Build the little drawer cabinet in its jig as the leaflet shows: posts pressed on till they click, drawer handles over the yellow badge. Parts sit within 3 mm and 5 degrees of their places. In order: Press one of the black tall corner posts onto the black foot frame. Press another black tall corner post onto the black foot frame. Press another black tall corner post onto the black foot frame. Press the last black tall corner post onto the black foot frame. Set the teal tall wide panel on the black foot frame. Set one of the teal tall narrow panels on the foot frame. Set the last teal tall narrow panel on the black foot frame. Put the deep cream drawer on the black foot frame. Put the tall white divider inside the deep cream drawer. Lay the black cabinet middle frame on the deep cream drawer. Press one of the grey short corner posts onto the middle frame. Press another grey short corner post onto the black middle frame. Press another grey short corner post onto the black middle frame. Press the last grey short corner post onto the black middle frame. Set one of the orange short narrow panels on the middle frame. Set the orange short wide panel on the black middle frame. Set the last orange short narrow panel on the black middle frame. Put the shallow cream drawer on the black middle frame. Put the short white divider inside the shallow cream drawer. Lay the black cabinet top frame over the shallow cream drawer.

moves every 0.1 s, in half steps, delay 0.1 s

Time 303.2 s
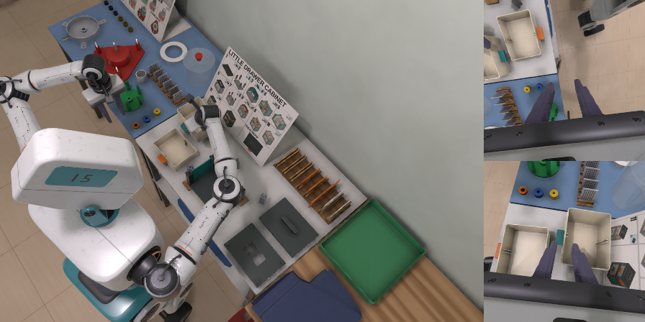C564 R463826449468586539576500565032e502764350 L397794433500600500424500435044e327751423

R500528502
R498534500
R500538500
R500538500
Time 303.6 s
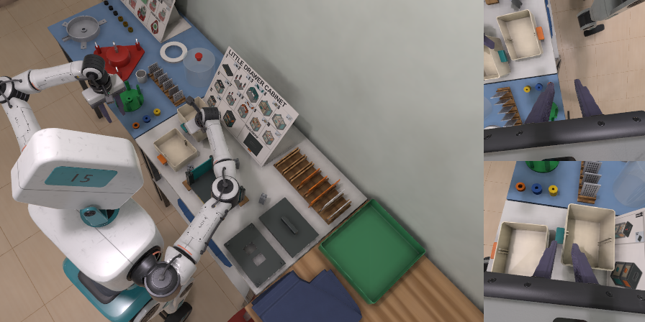C564 R463832449468587538577500564032e501767350 L397794433500600500424500435044e327751423

R500530500
R500520500
R500510500
R500504500
